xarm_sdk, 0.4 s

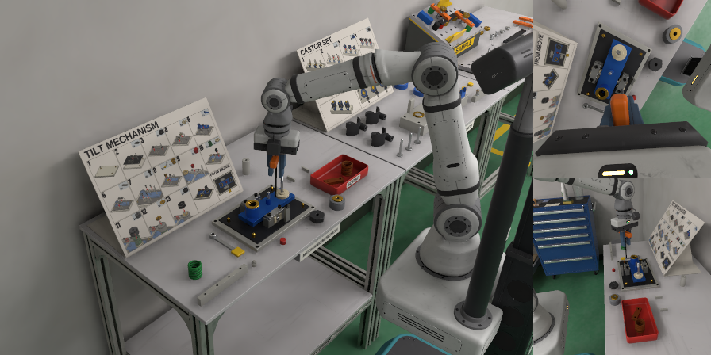R 487 203 180, 1 0 -100, -91 -42 -1, 17. Camera -320 1263 1081, 51 -64 -57, -78 -62 0
arm.set_servo_cartesian([486.6, 202.9, 179.6, -179.6, 0.0, -65.0])
arm.set_gripper_position(133)

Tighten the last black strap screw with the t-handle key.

arm.set_servo_cartesian([487.8, 192.5, 176.1, -179.7, -0.1, -17.2])
arm.set_gripper_position(3)
